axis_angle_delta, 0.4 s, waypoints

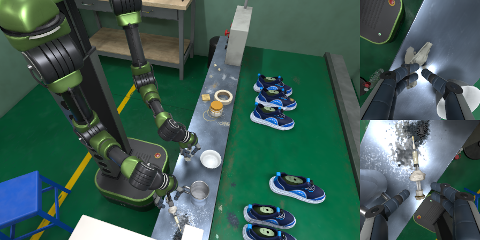R 434 -338 805, 8 -11 -99, -79 -61 0, 42, tips 0 -30 145, 12 30 147, -12 30 147. L 457 -74 768, 11 6 -99, 90 42 12, 4, tips 0 11 145, 12 -10 147, -12 -10 147. Camera 573 -612 1680, -19 61 -77, 96 29 -1

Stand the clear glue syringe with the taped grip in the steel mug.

right position: 0.0 0.0 -0.4; rotation: 0.60 0.59 -0.54 0.1; gripper: 3.6; thumb: 0.0 0.2 0.0; index: 0.0 -0.2 0.0; middle: 0.0 -0.3 0.0
left position: 0.0 0.0 -0.1; rotation: -0.46 -0.82 -0.33 0.1; gripper: 0.6; thumb: 0.0 0.0 0.0; index: 0.0 -0.1 0.1; middle: 0.0 0.0 0.0
